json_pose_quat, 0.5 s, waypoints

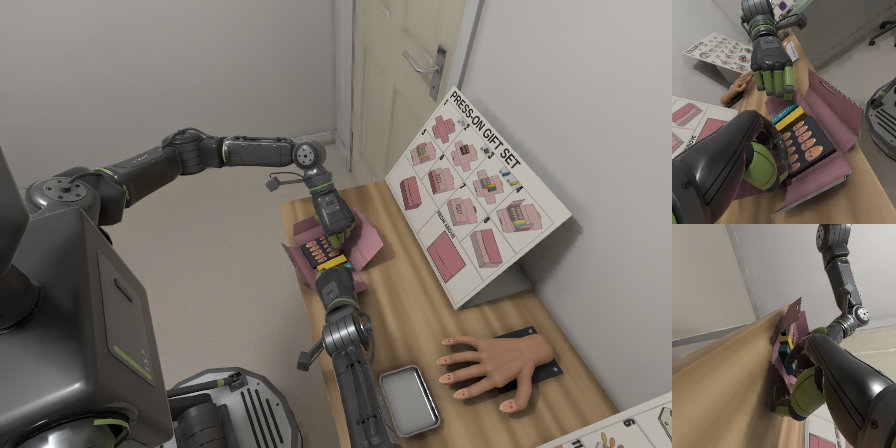R 457 27 811, 54 26 -80, -18 96 20, 18, tips 17 24 107, 17 70 108, 6 43 74, -10 41 66, -21 39 60. L 486 148 812, 1 -11 -99, -2 99 -11, 0, tips 17 -41 105, 19 -51 107, 7 -45 63, -10 -43 56, -22 -42 51. Base. Camera 265 -346 1548, 27 58 -77, 90 -44 -2
{"right": {"position": [0.457, 0.027, 0.811], "rotation": [0.295, -0.057, 0.946, 0.122], "gripper": 0.018, "thumb": [0.017, 0.024, 0.107], "index": [0.017, 0.070, 0.108], "middle": [0.006, 0.043, 0.074], "ring": [-0.010, 0.041, 0.066], "little": [-0.021, 0.039, 0.060]}, "left": {"position": [0.486, 0.148, 0.812], "rotation": [0.006, -0.009, 0.998, -0.057], "gripper": 0.000, "thumb": [0.017, -0.041, 0.105], "index": [0.019, -0.051, 0.107], "middle": [0.007, -0.045, 0.063], "ring": [-0.010, -0.043, 0.056], "little": [-0.022, -0.042, 0.051]}, "base": [0.000, 0.000, 0.000]}

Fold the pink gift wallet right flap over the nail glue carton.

{"right": {"position": [0.457, 0.027, 0.810], "gripper": 0.015, "index": [0.018, 0.063, 0.108], "middle": [0.006, 0.044, 0.073], "ring": [-0.010, 0.041, 0.065]}, "left": {"position": [0.484, 0.148, 0.798], "rotation": [0.001, -0.008, 0.998, -0.056], "thumb": [0.021, -0.063, 0.089], "index": [0.024, -0.031, 0.090], "middle": [0.007, -0.045, 0.062], "little": [-0.021, -0.042, 0.051]}}
